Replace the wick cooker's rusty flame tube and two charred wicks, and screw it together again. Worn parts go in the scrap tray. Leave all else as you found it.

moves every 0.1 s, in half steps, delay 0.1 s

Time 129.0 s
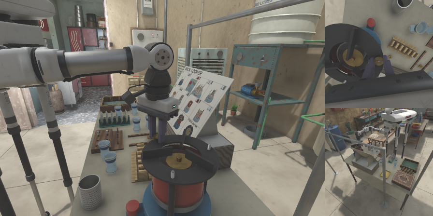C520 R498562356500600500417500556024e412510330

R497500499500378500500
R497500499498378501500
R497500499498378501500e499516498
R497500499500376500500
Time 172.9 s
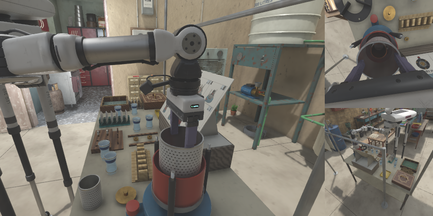C520 R514553340500600500472500596084e423505338

R500486500
hold
hold
hold
R501472504
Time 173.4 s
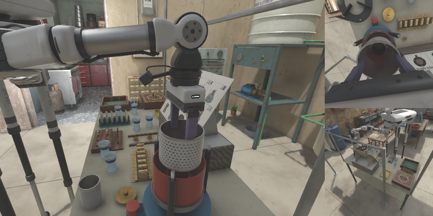C520 R513549340500600500472500596084e424503339

R501444508500498500500
R502414518500494500500
R504400528500492500500
R500402547500490500500
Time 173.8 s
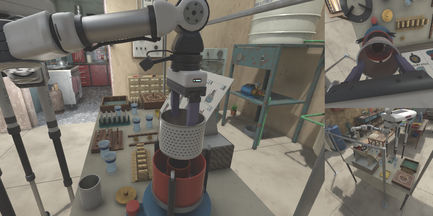C520 R514536343500600500469500595085e426495343

R494418566500486500500
R486440584500484500500
R478458597500484500500
R476478604500484500500
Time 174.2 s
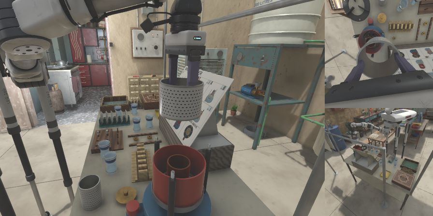C520 R513521355500600500461500592085e427489346

R476490609500482500500
R474498610500482500500
R470502611501484502500
R470506609501484502500
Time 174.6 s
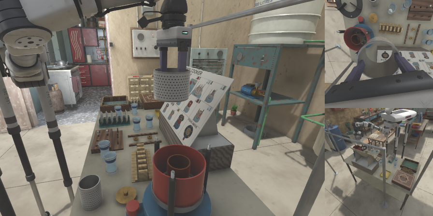C520 R508518378500600499450501586085e427486348

R472508610500482500500
R471510608502482499500
R468514610503482501500
R467518608501484502500
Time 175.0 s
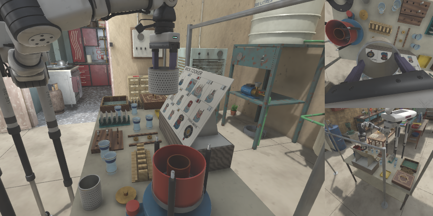C520 R501521405500600500438500578085e432485353

R468520610500484500500
R470522609500482500500
R470522605500482500500
R470522605502482499500
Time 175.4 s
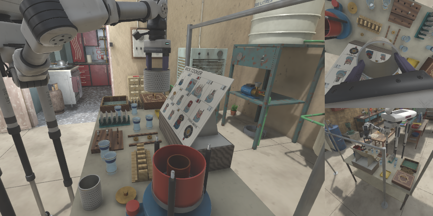C520 R496525425500600499430501571085e437484359

R468524605502482499500
R467526603501482502500
R467530602501484502500
R466534600500484500500
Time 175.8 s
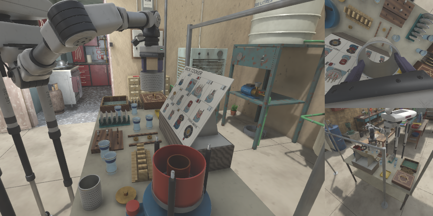C520 R489531450500600499420500560085e447485374

R466538600502482499500e537518565
R467542597502482499500e535522566
R468548593500484500500e531522567
R468556586500484500500
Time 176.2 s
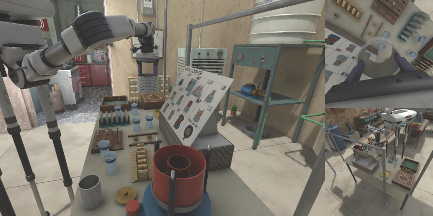C520 R483538469500600500414500551085e453488384

R470566581500482500500
R474576574502482499500
R478582568502484499500
R478590557500484500500
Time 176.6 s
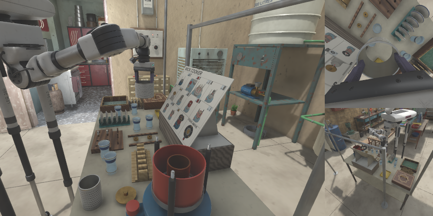C520 R476554488500600499408500538085e460497401

R479598548500484500500
R482602538502484499500
R487604528502488499500
R494602517500492500500
